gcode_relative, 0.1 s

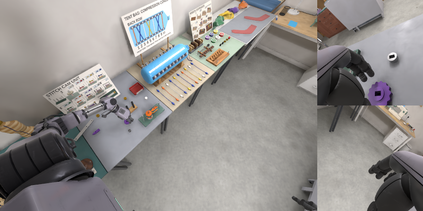R 455 -425 329, 0 0 -100, 100 0 0, 96, tips 15 -12 123, 26 105 124, 5 106 125, -16 106 122, -40 102 103. L 262 465 33, 0 0 -100, -43 90 0, 57, tips 15 -11 124, 24 -83 125, 5 -83 125, -11 -40 66, -27 -38 59. Base. Head 45 62. Camera 205 45 916, 33 33 -88, 71 -71 0

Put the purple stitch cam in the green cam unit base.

T2 G91 G1 X0.1 Y0.6 Z-4.9
